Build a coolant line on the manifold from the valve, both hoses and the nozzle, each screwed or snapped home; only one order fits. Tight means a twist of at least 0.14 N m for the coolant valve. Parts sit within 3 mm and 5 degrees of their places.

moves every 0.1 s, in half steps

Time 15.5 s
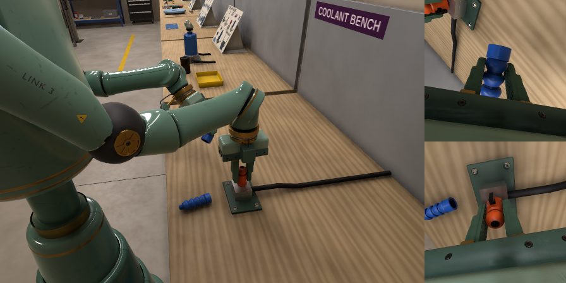C533 R514616384500600501598500522024e461551336 L496609427556576467466557575031e394566438

hold
hold
R500498498500500500522
R498494500500500500511
R496476499
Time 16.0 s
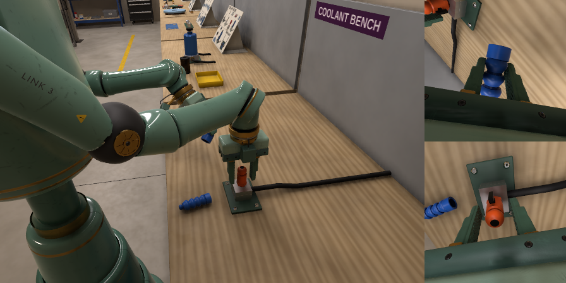C533 R514616384500600501598500522045e461551336 L496609427556576467466557575031e394566438

R498458500500492500500e500504492
R500468500500456500500e515500481
R500488498498416500500e522496477
R500500498500398500500
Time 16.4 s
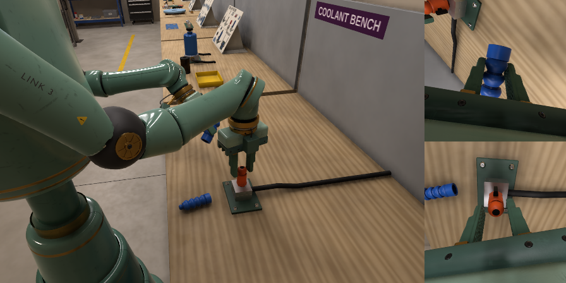C533 R513610383500600501585499552035e463552332 L496609427556576467466557575031e394566438

R500500500500394502500
R498500500500394502500
R500498500500394500500
R500498500500396500500
